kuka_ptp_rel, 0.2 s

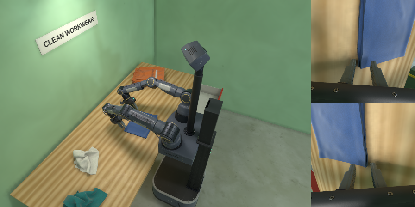R joints 6 87 24 32 -40 102 -77, 549 -161 837, -57 -3 -82, 82 4 -57, 30. L joints -5 86 4 37 -14 95 -71, 533 85 837, -57 -3 -82, -82 -4 57, 30. Torso joints 581. Base. Camera -221 1014 2184, 32 -66 -68, -91 -42 -1

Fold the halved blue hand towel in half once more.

R: PTP_REL {A1 -1.33, A2 0.67, A3 -0.09, A4 -4.44, A5 0.15, A6 3.10, A7 -1.52}
R: GRIP(32.5)
L: PTP_REL {A1 -0.38, A2 0.56, A3 0.06, A4 -3.85, A5 0.07, A6 3.29, A7 -0.50}
L: GRIP(31.7)
